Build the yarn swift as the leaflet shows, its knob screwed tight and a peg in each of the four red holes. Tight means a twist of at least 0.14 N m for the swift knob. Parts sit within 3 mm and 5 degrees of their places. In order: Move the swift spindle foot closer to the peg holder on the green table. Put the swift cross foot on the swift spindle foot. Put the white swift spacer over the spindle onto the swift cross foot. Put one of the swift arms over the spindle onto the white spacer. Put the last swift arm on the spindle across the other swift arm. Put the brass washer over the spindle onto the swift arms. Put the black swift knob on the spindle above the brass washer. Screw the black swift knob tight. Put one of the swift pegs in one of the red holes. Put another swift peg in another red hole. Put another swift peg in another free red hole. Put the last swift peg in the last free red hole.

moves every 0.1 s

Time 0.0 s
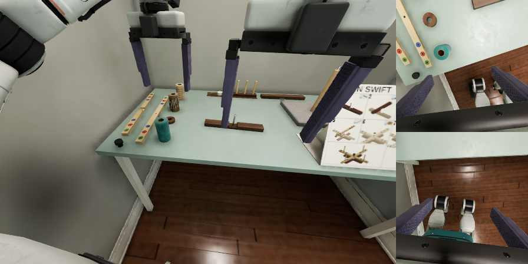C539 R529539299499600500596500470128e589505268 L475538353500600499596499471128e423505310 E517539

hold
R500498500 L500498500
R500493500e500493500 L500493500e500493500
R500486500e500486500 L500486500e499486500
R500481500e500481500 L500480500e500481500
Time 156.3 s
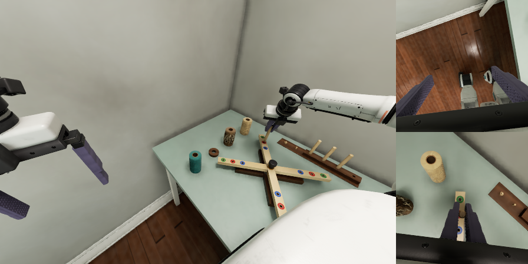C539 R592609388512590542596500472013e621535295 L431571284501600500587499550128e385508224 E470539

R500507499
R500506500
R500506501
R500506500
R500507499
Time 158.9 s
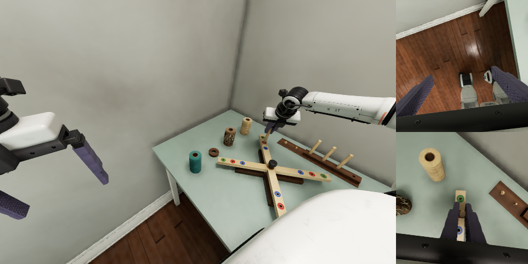C539 R592611387512590542596500472013e621535295 L431571284501600500587499550128e385508224 E470539

R500509500
R499507500
R500504500
R500502500
hold
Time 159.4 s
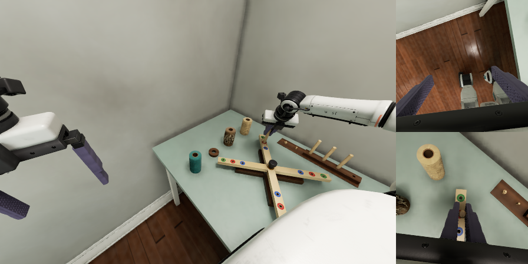C539 R592614387512590542596500472013e620536295 L431571284501600500587499550128e385508224 E470539

hold
R500499500500500500531
hold
R500500500
hold
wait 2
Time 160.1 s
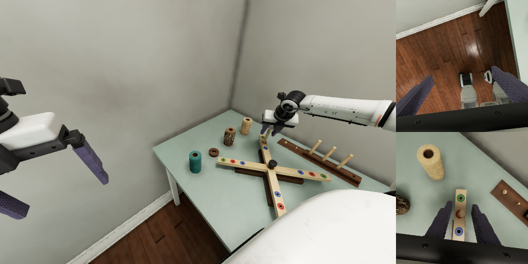C539 R592614387512590542596500472044e620536295 L431571284501600500587499550128e385508224 E470539

R500497500
R500484501
R501468501500501500500
R507455498499509501500
R515452494498518501500
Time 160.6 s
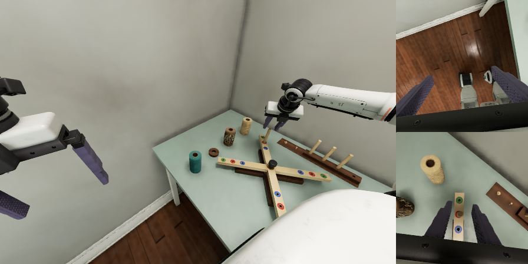C539 R594601387514590541594501467044e621534294 L431571284501600500587499550128e385508224 E470539

R532468488497523501500
R548488483496526502500e505493491
R555498479497528502500
R555501475497528502500
R554503472497527502500
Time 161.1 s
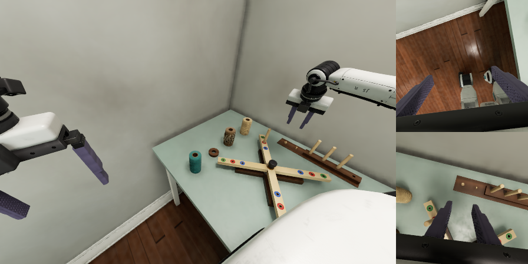C539 R618593377527593525567501426044e623529289 L431571284501600500587499550128e385508224 E470539

R552502471498527502500
R553503472498528503500
R554505473498528503500
R552507474499527503500
R549508474499527503500
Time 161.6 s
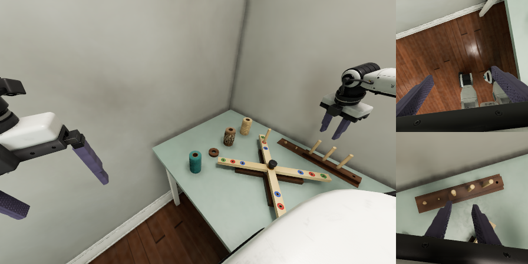C539 R648596362529595507519501402044e625523283 L431571284501600500587499550128e385508224 E470539

R550509473500527503500
R549513474500527503500
R541522478500526503500
R528531484500523502500
R515529492500513501500
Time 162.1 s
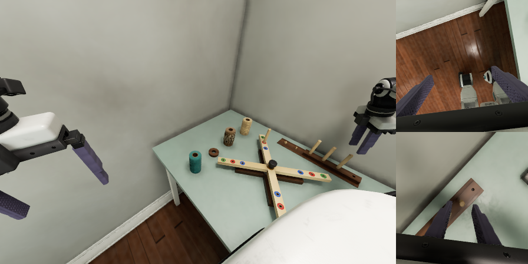C539 R672606349523597493469500405044e624528287 L431571284501600500587499550128e385508224 E470539

R504522498500505500500
R500511500
hold
R500500500
hold
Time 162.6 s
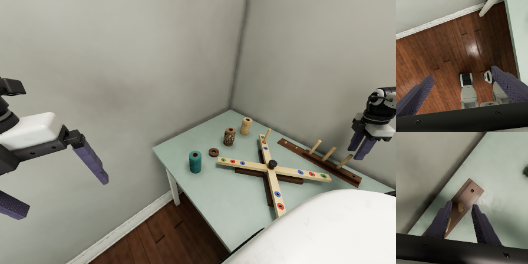C539 R673612348522597492465500406044e623531289 L431571284501600500587499550128e385508224 E470539

R500502500
R501510501
R501518501
R500521500
R500520499
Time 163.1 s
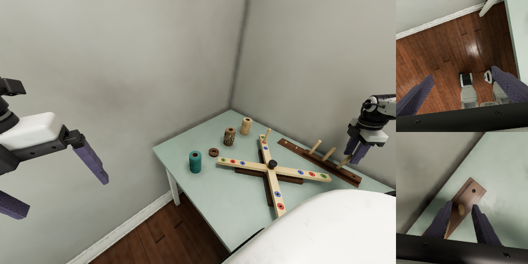C539 R673620348522597492465500406044e623533291 L431571284501600500587499550128e385508224 E470539

R500518500
R500515501
hold
R500502500
hold
R500500500500500500460
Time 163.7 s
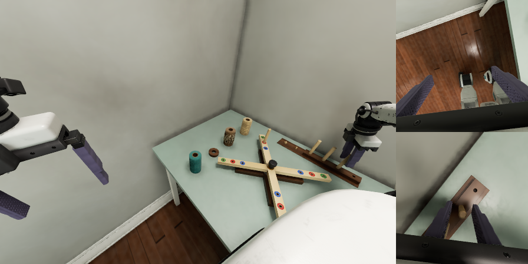C539 R673625348522597492465500406044e622536292 L431571284501600500587499550128e385508224 E470539

R500500500500500500460
R500500500500500500460
hold
R500500500500500500460
R500500500
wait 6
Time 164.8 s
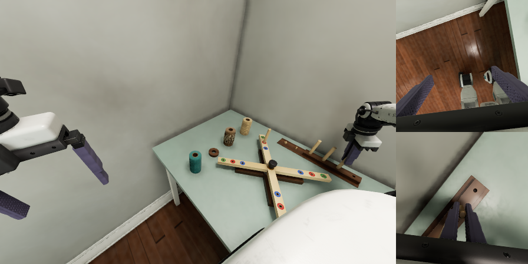C539 R673625348522597492465500406013e622536292 L431571284501600500587499550128e385508224 E470539

R500488499
R499477498
R488474496500499500500e507484482
R475477494e507478477
R465479492500499500500e506475476
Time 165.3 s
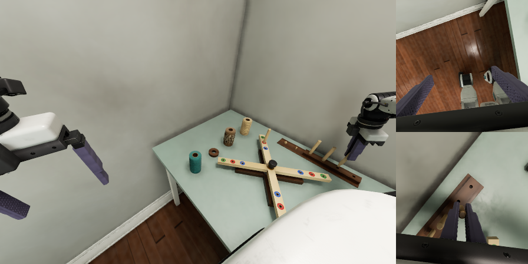C539 R667615347523597493466501406013e625528285 L431571284501600500587499550128e385508224 E470539

R458480490500498501500
R455482489500498501500
R454485487499498501500
R451487487
R450490486499499501500
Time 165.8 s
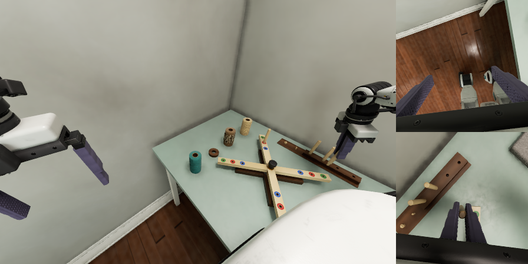C539 R643605340524597494470501405013e626516274 L431571284501600500587499550128e385508225 E470539

R453496481499498501500
R460503478e500493487
R475511485
R490517494
R498513499
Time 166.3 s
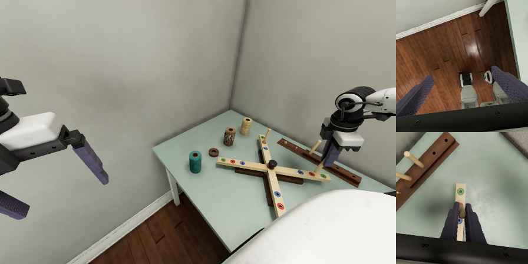C539 R626608332523597494471501404013e626513270 L431571284501600500587499550128e385508225 E470539

hold
hold
hold
R500503501500499500500
R500506502
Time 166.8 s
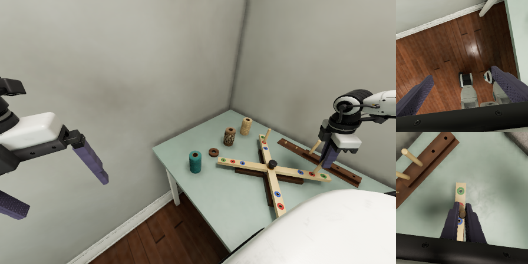C539 R626609333523597494472500404013e626513270 L431571284501600500587499550128e385508224 E470539

R500507501
R501507500
R501507500
R500507500
R500507500
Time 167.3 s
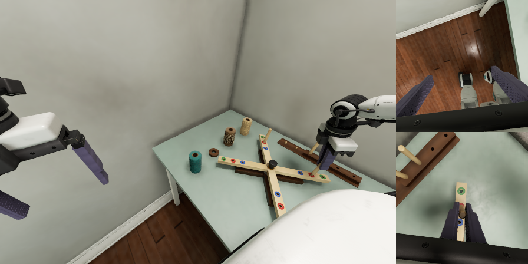C539 R626613333523597494472500404013e626514272 L431571284501600500587499550128e385508224 E470539

R500507501
hold
R500502500
hold
hold
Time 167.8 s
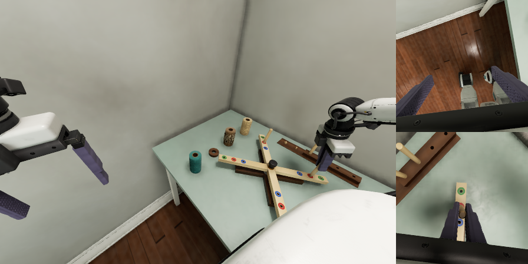C539 R626615333523597494472501404013e626515273 L431571284501600500587499550128e385508224 E470539

R500496500
R501492500
R500491500
R500491500
R500491501
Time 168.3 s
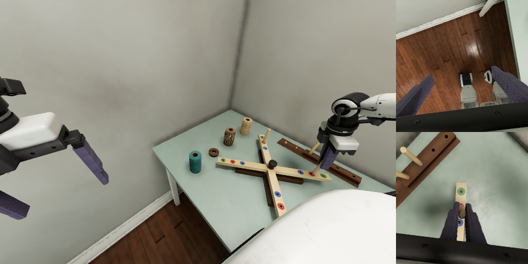C539 R626611333523597494472501404013e626513271 L431571284501600500587499550128e385508224 E470539

R500491500
hold
hold
hold
R500501501
R500502501
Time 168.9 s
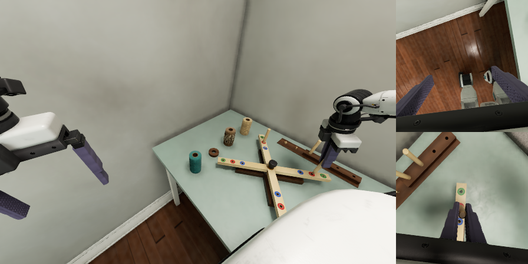C539 R626609333523597494472500404013e625513271 L431571284501600500587499550128e385508224 E470539

R500503501
R500503500
hold
hold
hold
R499501501
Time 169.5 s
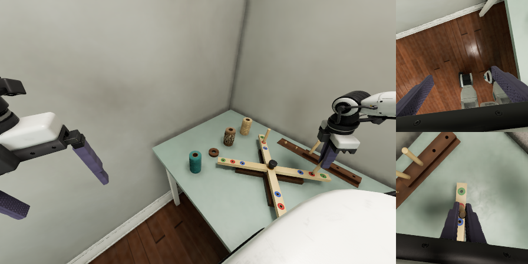C539 R626610333523597494472500404013e625513271 L431571284501600500587499550128e385508224 E470539

hold
R499503501
R499504500
R500507500
R500509500
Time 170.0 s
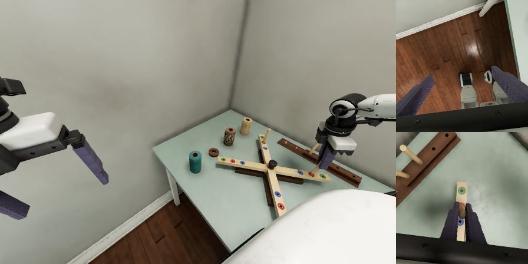C539 R626613333523597494472500404013e625514272 L431571284501600500587499550128e385508224 E470539

R499509500
R499508500
R499505500
R499503500
hold
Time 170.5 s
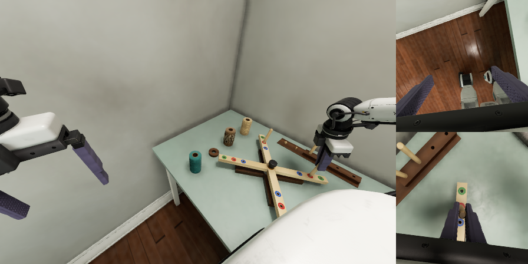C539 R626615334524597494472501404013e625515274 L431571284501600500587499550128e385508225 E470539

hold
hold
R498497500
R499493501
R499490501
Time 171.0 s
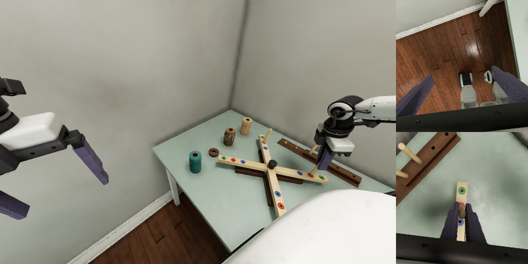C539 R626613333523597494472500404013e625514273 L431571284501600500587499550128e385508224 E470539

R500489501
R500489500
R500491500e501501495
R500495500
hold
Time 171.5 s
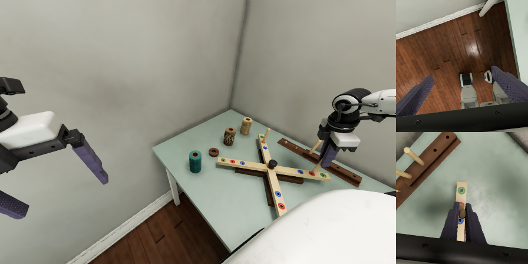C539 R625609334523597494472500404013e626513271 L431570284501600500587499550128e385508224 E470539

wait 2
R501501500
R502502500
R502504500
R500504500
hold
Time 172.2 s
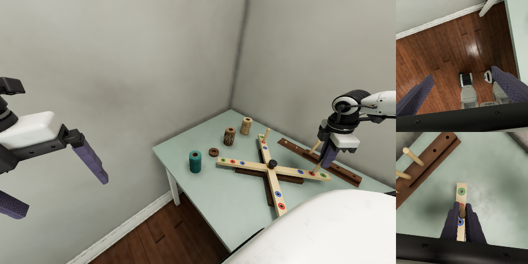C539 R626610334523597494472500404013e626514271 L431570284501600500587499550128e385508224 E470539

hold
hold
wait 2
R500502500
R500504500
R500507500
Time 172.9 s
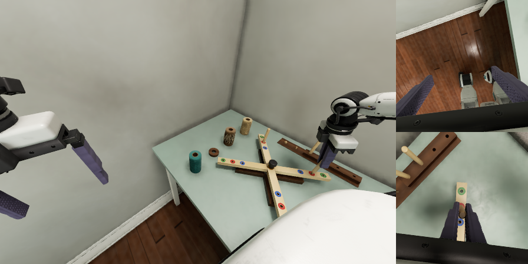C539 R626611334523597494472500404013e626514272 L431570284501600500587499550128e385508224 E470539

R500509500
R500509500
R500508500
R500505500
hold
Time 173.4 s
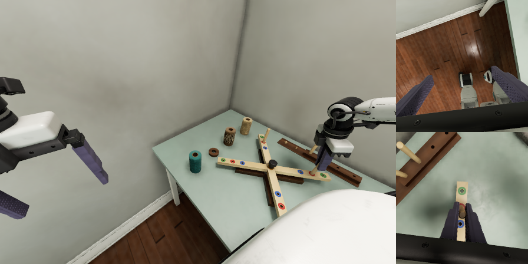C539 R626615334523597494472500404013e626515273 L431570284501600500587499550128e385508224 E470539

hold
R500500500500500500531
hold
hold
hold
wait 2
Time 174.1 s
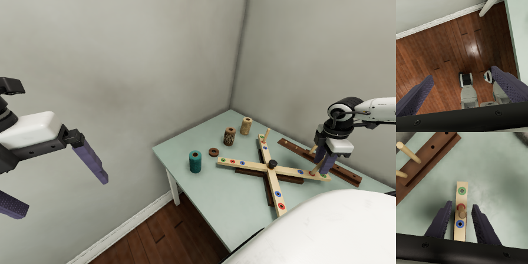C539 R626615334523597494472500404044e626515273 L431570284501600500587499550128e385508224 E470539

R500498500
R500484500
R501469500
R505460503500501498500
R512460507499502496500
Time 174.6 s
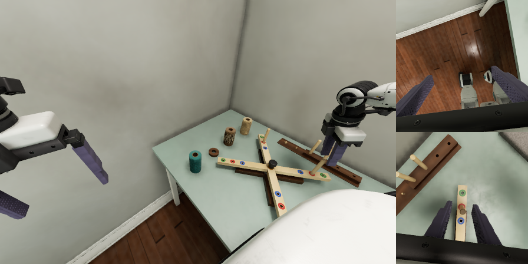C539 R628601335525597494471501404044e625512270 L431570284501600500587499550128e385508225 E470539

R527478516498502496500
R540498525498502495500
R546506531498502494500e500523529
R546506532498501494500
R545506531499501494500
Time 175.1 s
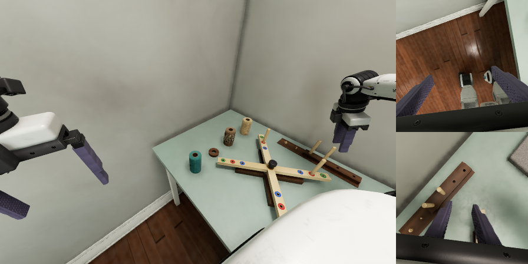C539 R650600349533594489468500405044e624520282 L431571284501600500587499550128e385508224 E470539

R543509528499502493500
R539515524499502493500
R532522520499501494500
R519524511499500495500
R507521505
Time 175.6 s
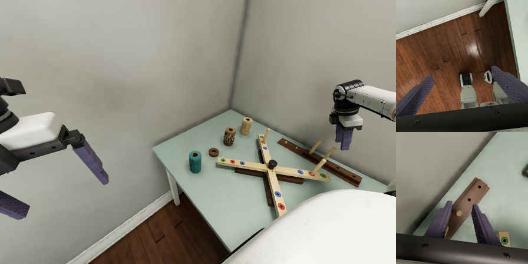C539 R665609359540590485465500406044e619538296 L431571284501600500587499550128e385508224 E470539

R502511502
hold
hold
R499509501
R499519501
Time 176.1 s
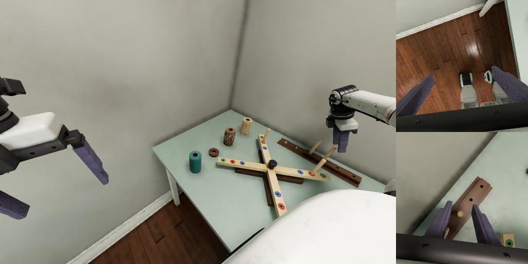C539 R665614359541590486466501406044e619540297 L431571284501600500587499550128e385508225 E470539

R500523501
R500521501
R500517500
R499514500
R499508500
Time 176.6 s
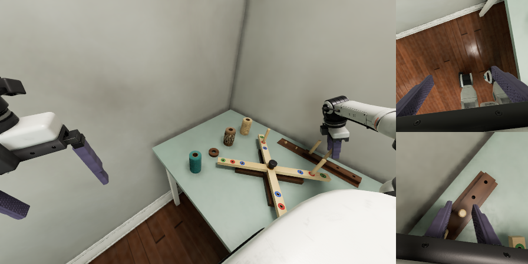C539 R665624359541590485466501406044e618544299 L431571284501600500587499550128e385508224 E470539

hold
R500500500
R500500500500500500460
R500500500500500500460
R500500500500500500460
hold
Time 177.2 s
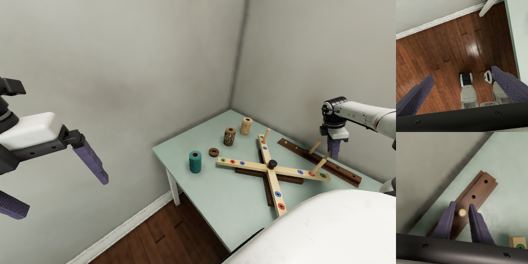C539 R665624359541590486466501406019e618544299 L431571284501600500587499550128e385508224 E470539

R500500500500500500470
hold
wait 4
R500487500500498500500
R497476501500495500500
R481474503500489500500
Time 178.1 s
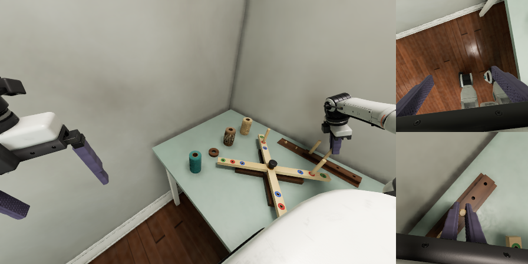C539 R665619360542590487469501405013e619540297 L431571284501600500587499550128e385508224 E470539

R462479504500482500500
R450480502499476501500
R442479499499474501500e506468479
R439481498499474501500
R438485498499473501500
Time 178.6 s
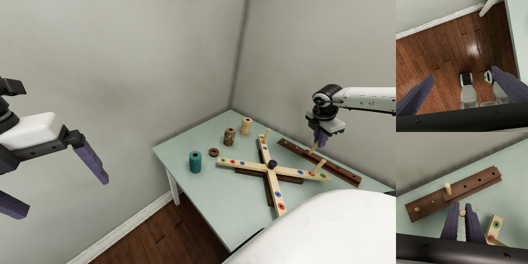C539 R637607361544590506513501401013e623522287 L431571284501600500587499550128e385508225 E470539

R436488497499473501500
R436489496500473501500
R437492495500473501500
R437494495500473501500
R435494496499473501500
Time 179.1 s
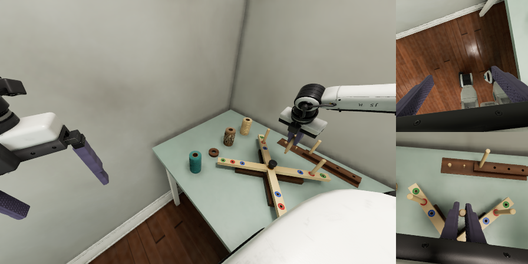C539 R602602358535590527561501421013e623517284 L431571284501600500587499550128e385508225 E470539

R431494496499473501500e500519513
R431496495500473501500e498527518
R433498494500473500500
R433501496500473500500
R433503499500473501500
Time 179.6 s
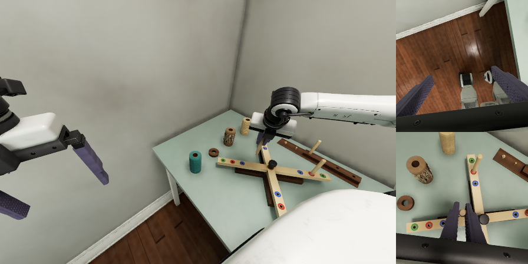C539 R564600355517590540593500462013e620535295 L431571284501600500587499550128e385508225 E470539

R437505499500475501500
R444507498501478500500
R464512499501484500500
R485515500500491500500
R497514500500496501500
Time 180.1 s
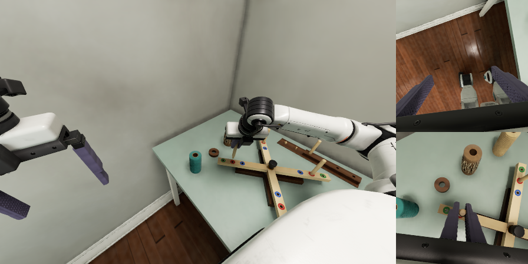C539 R540605354502590544600500497013e611555306 L431571284501600500587499550128e385508224 E470539

R501511500
R502508500
R502506500
R501503500
hold
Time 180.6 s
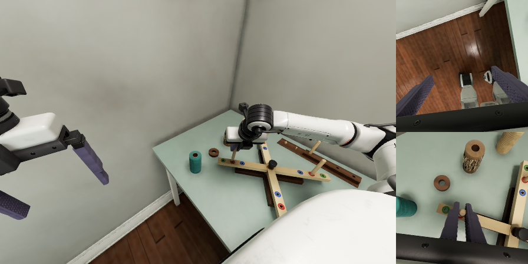C539 R540609354500590544600501498013e612554304 L431571284501600500587499550128e385508224 E470539

hold
R501500498
R503500497
R502502498
R501504499
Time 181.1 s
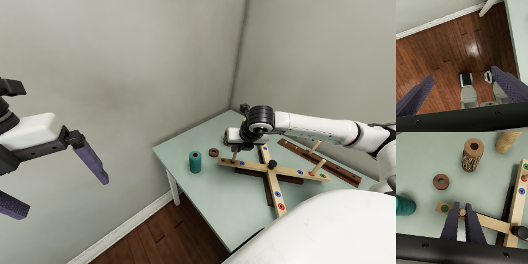C539 R541610353500590544600501498013e613553304 L431571284501600500587499550128e385508224 E470539

R500507500
R501509501
R501509500
R500509500
R500506501
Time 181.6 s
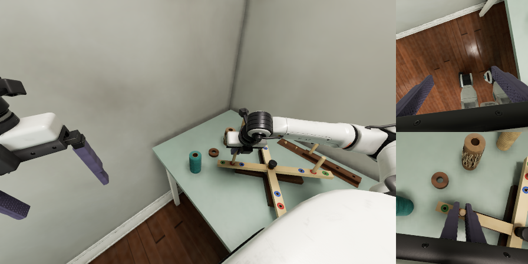C539 R541614354500590544600501497013e613554303 L431571284501600500587499550128e385508225 E470539

R501503503
R501501504
R501501505
hold
hold
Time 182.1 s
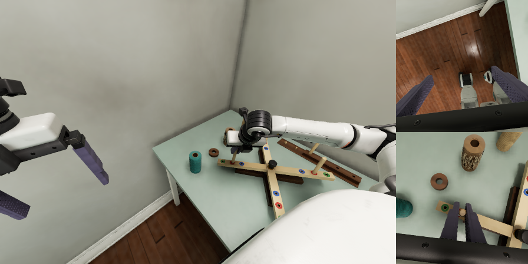C539 R542614355500590544600501498013e613554303 L431571284501600500587499550128e385508225 E470539

R500501499
R500502498
hold
hold
hold
hold
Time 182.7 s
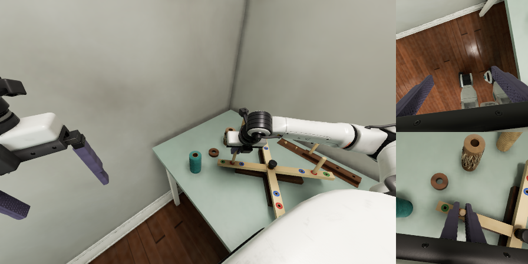C539 R542614355500590544600501497013e613554303 L431571284501600500587499550128e385508225 E470539

R500497500
R500493500
R500491500
R500490500
R500489500
